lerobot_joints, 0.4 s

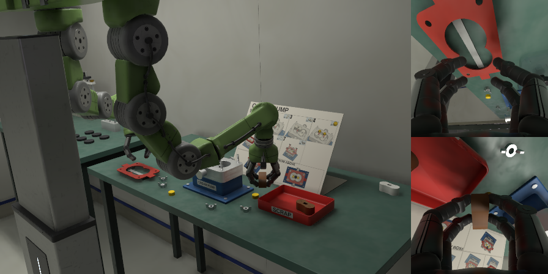R joints 10 -5 26 87 154 121 2, 508 -207 935, 21 23 -95, -64 77 4, 21, tips 18 -17 147, 18 19 146, -18 19 146, -18 -18 146. L joints 36 -5 62 33 140 138 -109, 413 375 926, -14 -35 -93, 93 -37 1, 40, tips 18 28 147, 18 -28 146, -18 -28 147, -18 28 146. Torso joints 841. Base. Camera -457 -998 1465, 65 71 -29, 72 -69 -7
{"right_j1.pos": 10.1, "right_j2.pos": -5.2, "right_j3.pos": 26.3, "right_j4.pos": 86.8, "right_j5.pos": 153.7, "right_j6.pos": 120.9, "right_j7.pos": 2.2, "right_grip.pos": 16, "right_thumb_x.pos": 18.3, "right_thumb_y.pos": -17.3, "right_thumb_z.pos": 146.5, "right_index_x.pos": 18.4, "right_index_y.pos": 19.2, "right_index_z.pos": 146.5, "right_middle_x.pos": -18.4, "right_middle_y.pos": 18.6, "right_middle_z.pos": 146.3, "right_ring_x.pos": -18.4, "right_ring_y.pos": -18.1, "right_ring_z.pos": 146.1, "left_j1.pos": 36.0, "left_j2.pos": -4.7, "left_j3.pos": 61.5, "left_j4.pos": 32.8, "left_j5.pos": 139.8, "left_j6.pos": 138.3, "left_j7.pos": -108.8, "left_grip.pos": 31, "left_thumb_x.pos": 18.1, "left_thumb_y.pos": 27.7, "left_thumb_z.pos": 146.5, "left_index_x.pos": 18.4, "left_index_y.pos": -27.8, "left_index_z.pos": 146.1, "left_middle_x.pos": -18.4, "left_middle_y.pos": -27.9, "left_middle_z.pos": 146.5, "left_ring_x.pos": -18.4, "left_ring_y.pos": 27.8, "left_ring_z.pos": 146.4, "t1.pos": 840.6, "forward.pos": 0.0, "left.pos": 0.0, "turn_left.pos": 0.0}

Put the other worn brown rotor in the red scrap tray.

{"right_j1.pos": 15.5, "right_j2.pos": 2.4, "right_j3.pos": 22.9, "right_j4.pos": 77.3, "right_j5.pos": 152.3, "right_j6.pos": 117.1, "right_j7.pos": 0.5, "right_grip.pos": 4, "right_thumb_x.pos": 18.3, "right_thumb_y.pos": -4.6, "right_thumb_z.pos": 141.8, "right_index_x.pos": 18.4, "right_index_y.pos": 1.4, "right_index_z.pos": 139.7, "right_middle_x.pos": -18.4, "right_middle_y.pos": 2.3, "right_middle_z.pos": 140.0, "right_ring_x.pos": -18.4, "right_ring_y.pos": -2.3, "right_ring_z.pos": 139.6, "left_j1.pos": 36.1, "left_j2.pos": -4.8, "left_j3.pos": 61.7, "left_j4.pos": 32.9, "left_j5.pos": 139.8, "left_j6.pos": 138.3, "left_j7.pos": -108.9, "left_grip.pos": 31, "left_thumb_x.pos": 18.1, "left_thumb_y.pos": 27.7, "left_thumb_z.pos": 146.5, "left_index_x.pos": 18.4, "left_index_y.pos": -27.6, "left_index_z.pos": 146.6, "left_middle_x.pos": -18.4, "left_middle_y.pos": -27.6, "left_middle_z.pos": 146.5, "left_ring_x.pos": -18.4, "left_ring_y.pos": 27.9, "left_ring_z.pos": 146.4, "t1.pos": 840.6, "forward.pos": -0.1, "left.pos": 0.1, "turn_left.pos": 0.0}
